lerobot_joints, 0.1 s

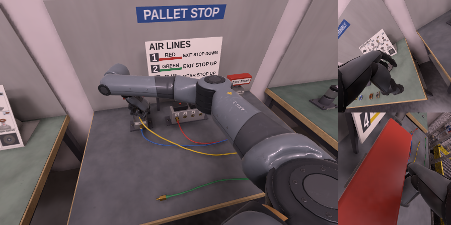R joints 76 37 -72 72 83 -106 168, 642 -152 135, 11 26 -96, -48 -83 -28, 0, tips 17 36 107, 25 56 110, 6 45 64, -14 43 56. L joints 44 141 -48 144 98 -32 38, 439 373 288, 0 0 -100, -100 -1 0, 38, tips 17 -9 123, 27 -84 125, 6 -44 75, -13 -40 67. Torso joints 706. Base. Head -28 42. Camera 124 -39 618, 66 -35 -67, -47 -88 0
{"right_j1.pos": 76.3, "right_j2.pos": 37.1, "right_j3.pos": -72.1, "right_j4.pos": 71.9, "right_j5.pos": 82.9, "right_j6.pos": -105.9, "right_j7.pos": 168.1, "right_grip.pos": 0, "right_thumb_x.pos": 16.8, "right_thumb_y.pos": 35.7, "right_thumb_z.pos": 106.7, "right_index_x.pos": 24.7, "right_index_y.pos": 56.2, "right_index_z.pos": 109.5, "right_middle_x.pos": 5.6, "right_middle_y.pos": 45.0, "right_middle_z.pos": 63.6, "right_ring_x.pos": -13.6, "right_ring_y.pos": 42.9, "right_ring_z.pos": 56.4, "left_j1.pos": 43.8, "left_j2.pos": 140.7, "left_j3.pos": -47.8, "left_j4.pos": 144.0, "left_j5.pos": 97.8, "left_j6.pos": -32.1, "left_j7.pos": 38.0, "left_grip.pos": 40, "left_thumb_x.pos": 16.6, "left_thumb_y.pos": -9.2, "left_thumb_z.pos": 123.4, "left_index_x.pos": 26.9, "left_index_y.pos": -83.8, "left_index_z.pos": 124.9, "left_middle_x.pos": 5.6, "left_middle_y.pos": -44.0, "left_middle_z.pos": 74.6, "left_ring_x.pos": -13.1, "left_ring_y.pos": -40.5, "left_ring_z.pos": 66.6, "t1.pos": 706.1, "forward.pos": 0.0, "left.pos": 0.0, "turn_left.pos": 0.0, "pan.pos": -28.0, "tilt.pos": 42.0}

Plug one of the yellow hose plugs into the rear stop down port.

{"right_j1.pos": 76.4, "right_j2.pos": 37.1, "right_j3.pos": -72.1, "right_j4.pos": 71.9, "right_j5.pos": 82.8, "right_j6.pos": -106.0, "right_j7.pos": 168.1, "right_grip.pos": 2, "right_thumb_x.pos": 16.6, "right_thumb_y.pos": 32.9, "right_thumb_z.pos": 106.8, "right_index_x.pos": 24.8, "right_index_y.pos": 58.9, "right_index_z.pos": 109.8, "right_middle_x.pos": 5.6, "right_middle_y.pos": 44.5, "right_middle_z.pos": 64.2, "right_ring_x.pos": -13.5, "right_ring_y.pos": 43.0, "right_ring_z.pos": 56.5, "left_j1.pos": 43.9, "left_j2.pos": 140.7, "left_j3.pos": -47.8, "left_j4.pos": 144.0, "left_j5.pos": 97.9, "left_j6.pos": -32.1, "left_j7.pos": 38.0, "left_grip.pos": 40, "left_thumb_x.pos": 16.8, "left_thumb_y.pos": -9.1, "left_thumb_z.pos": 123.4, "left_index_x.pos": 27.3, "left_index_y.pos": -83.9, "left_index_z.pos": 124.9, "left_middle_x.pos": 5.6, "left_middle_y.pos": -44.0, "left_middle_z.pos": 74.6, "left_ring_x.pos": -13.5, "left_ring_y.pos": -40.4, "left_ring_z.pos": 66.2, "t1.pos": 706.1, "forward.pos": 0.0, "left.pos": 0.0, "turn_left.pos": 0.0, "pan.pos": -27.9, "tilt.pos": 42.0}
